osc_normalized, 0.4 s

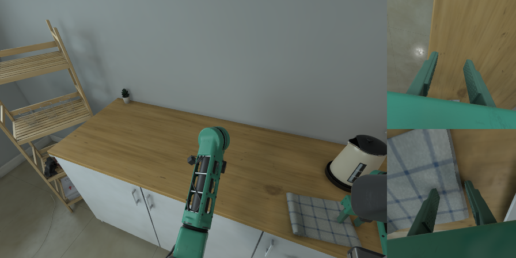R 625 -234 874, 0 1 -100, 17 -99 -1, 49. L 545 290 991, 10 0 -100, 100 0 10, 48. Base. Camera 73 168 1655, 71 30 -63, 37 -93 -3

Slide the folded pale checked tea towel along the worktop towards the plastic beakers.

[0.002, 0.002, -0.036, 0.000, 0.000, 0.000, 0.07, 0.000, 0.000, 0.000, 0.000, 0.000, 0.000, 0.07, 0.000, 0.000, 0.000]
